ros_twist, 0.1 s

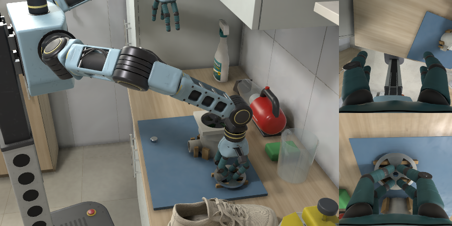R 458 -558 42, 0 0 -100, -96 28 0, 3, tips 18 -9 129, 19 10 129, -19 10 129, -19 -9 129. L 492 -21 346, 0 0 -100, 0 -100 0, 112, tips 19 66 131, 19 -66 131, -19 -66 131, -19 66 131. Camera -80 -1257 790, 37 77 -53, 90 -43 0

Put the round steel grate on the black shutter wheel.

right_twist: {linear: {x: 0.000, y: -0.002, z: 0.037}, angular: {x: 0.00, y: 0.00, z: 0.00}}
right_gripper: {position: 0.000}
right_thumb: {thumb_x: 0.000, thumb_y: 0.000, thumb_z: 0.000}
right_index: {index_x: 0.000, index_y: 0.000, index_z: 0.000}
right_middle: {middle_x: 0.000, middle_y: 0.000, middle_z: 0.000}
right_ring: {ring_x: 0.000, ring_y: 0.000, ring_z: 0.000}
left_twist: {linear: {x: 0.000, y: 0.000, z: 0.000}, angular: {x: 0.00, y: 0.00, z: 0.00}}
left_gripper: {position: 0.112}
left_thumb: {thumb_x: 0.000, thumb_y: 0.000, thumb_z: 0.000}
left_index: {index_x: 0.000, index_y: 0.000, index_z: 0.000}
left_middle: {middle_x: 0.000, middle_y: 0.000, middle_z: 0.000}
left_ring: {ring_x: 0.000, ring_y: 0.000, ring_z: 0.000}
